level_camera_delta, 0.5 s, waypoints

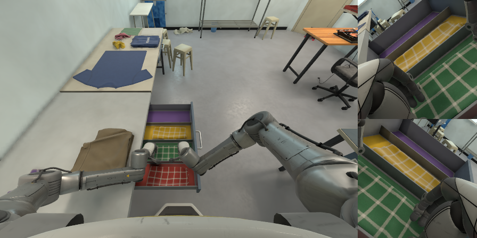R 13 824 361, -5 100 0, -10 0 100, 25, tips 15 30 134, 24 72 135, 7 72 135, -11 72 131. L -161 825 355, 2 100 0, -8 0 -100, 25, tips 15 -30 134, 25 -71 135, 7 -71 135, -11 -71 131. Base. Head 0 52. Camera 1551, 0 79 62, 100 0 0

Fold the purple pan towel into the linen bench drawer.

R500470497500501500501t500499500i500501500m500501500r500501500 L499471496500500500501t500500500i500499500m499500500r500498500 B500500500
